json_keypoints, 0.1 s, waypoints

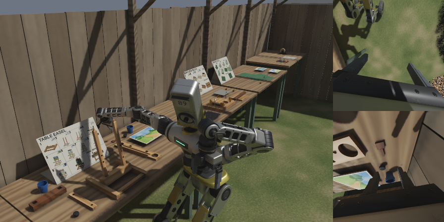R 137 -779 103, -50 -19 -84, 33 -94 1, 51. L 326 397 404, 0 0 -100, 0 100 0, 110. Base. Camera 972 1002 1036, -56 -74 -38, -79 61 0
{"right": {"points": [197.0, -755.8, 203.9, 124.9, -745.4, 102.3, 148.4, -811.9, 103.3]}, "left": {"points": [325.7, 397.4, 523.9, 325.8, 462.4, 403.8, 325.7, 332.4, 403.9]}, "base": [0.0, 0.0, 0.000]}

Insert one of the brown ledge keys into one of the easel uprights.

{"right": {"points": [202.7, -752.3, 196.4, 148.0, -732.8, 85.6, 169.1, -800.1, 85.8]}, "left": {"points": [326.0, 397.9, 523.7, 326.1, 462.9, 403.7, 326.0, 332.9, 403.7]}}
